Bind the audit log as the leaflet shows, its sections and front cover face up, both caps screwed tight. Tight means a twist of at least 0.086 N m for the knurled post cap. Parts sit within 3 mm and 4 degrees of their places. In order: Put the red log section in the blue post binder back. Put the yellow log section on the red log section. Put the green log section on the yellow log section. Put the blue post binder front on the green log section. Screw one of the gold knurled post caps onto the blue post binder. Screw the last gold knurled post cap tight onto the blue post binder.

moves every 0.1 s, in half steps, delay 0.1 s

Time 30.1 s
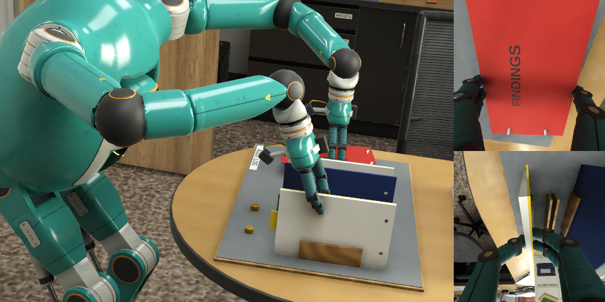C524 R555665565537593494518500598001t500491645i512509646m488510646e465617536 L577686671501600499505501600126t500576645i512424645m488424645e545616739

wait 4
R499488498 L500502500
R499474498 L500508500e501496497
R500454500 L500514500
R498436501 L500516500
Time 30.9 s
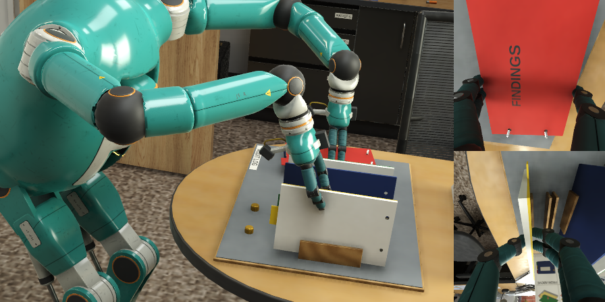C524 R555660565537593494518500598001t500491645i512509646m488510646e465615536 L577688671501600499505501600126t500576645i512424645m488424645e546616738

R500414500e504456505 L500514500
R500402500e507450508 L500512500t500471507i500524507m500522506
R501390502e511446513 Lt500490504i500508503m500507503
R501388502e511446515 L498504501t500501500i500499500m500499500
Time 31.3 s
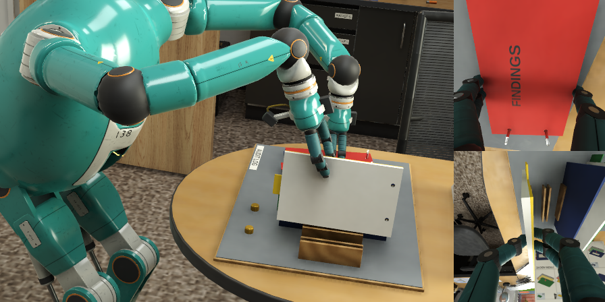C524 R554640565537593493518500598001t500491645i512509646m488510646e466605538 L577691671501600499505501600126t500577644i512423645m488424645e546617738

R502392508 Lt500502500i500498499m500498499
R503414516502500499500 Lt500502499i500497498m500497498
R507440536508498498500 L500500500t500503498i500496497m500496497
R508472552510498499500 L500500500t500512491i500488492m500488492
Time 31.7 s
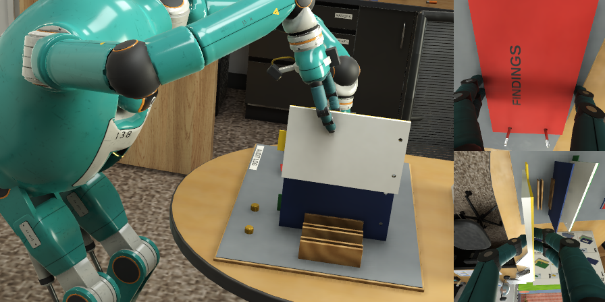C524 R555621569538593496517497598001t500491645i512509646m488510646e470596542 L577691671501600499505501600126t500580643i512420643m488421643e546618738

R510494566513496500500 L500494500t500511492i500490494m500491494
R512502572514496498500 L500482500t500508494i500494495
R513508574516496497500 L498464501501498502500t500502498i500498498
R511510574516496497500 L498446501m500499499
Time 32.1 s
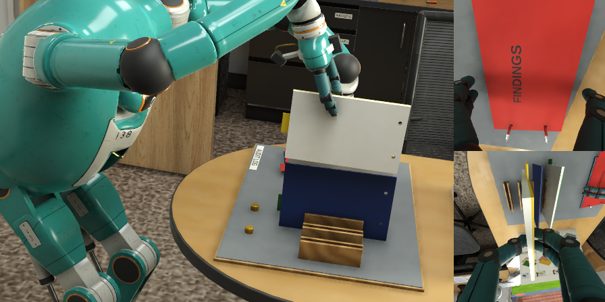C524 R558621584538592506514487598001t500491645i512509646m488510646e475598546 L577687671500600499504501600126t500590636i512412637m488412638e546616738

R510508572516496497500 L499432496492498501500i500499500
R510508572516496497500e523508520 L498422492479498500500
R511508574516494497500m500475486e521510519 L496416489463498501500
R511508574516494497500e521508521 L499412484449498504500
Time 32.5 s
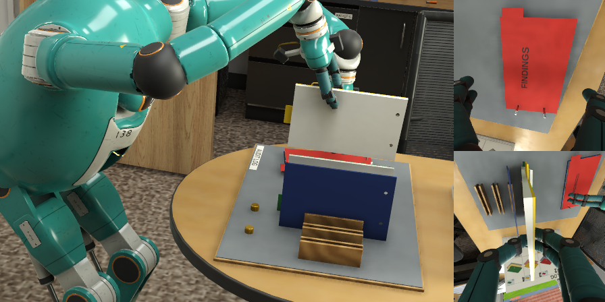C524 R560623600539590518511476596001t500491645i512509646m488510646e479600550 L577670669500599484503516599126t500590636i512411637m488411637e542609745

R511512574515496500500 L496414482442500504500
R513502574516496497500 L499406477439500500500
R512510572516496497500 L497412478438500503500
R512510572516496497500 L499410477438500503500
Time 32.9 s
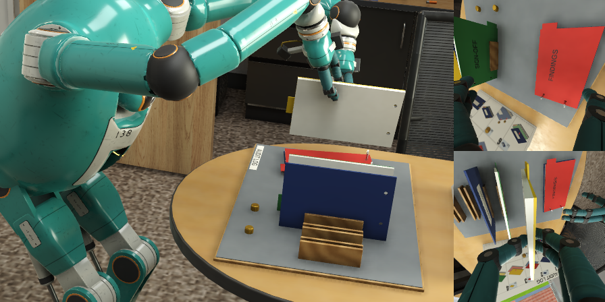C524 R563626618539587531507464593001t500491645i512509646m488510646e485603555 L576649663498579439502561579126t500590636i512411637m488411637e534606758

R513508574514496498500 L500414479442500502500
R511508574514496498500 L500422481446500502500
R510508570516496497500 L500442485459500503500
R510508564514496498500 L501462489471500501500
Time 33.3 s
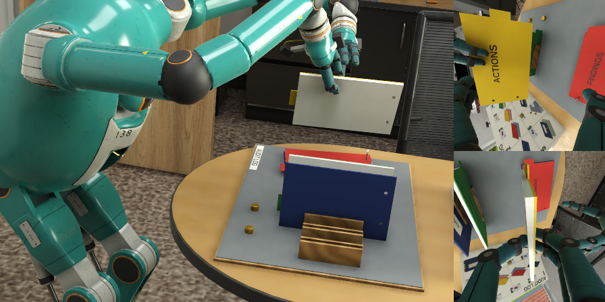C524 R565627632539583540504455589001t500491644i512510646m488510646e490607562 L576634659497556417502583556126t500590636i512411637m488411637e529606765

R509506548510496499500e513506521 L500480494
R506502532508498499500
R503500516t500529481
R499500504
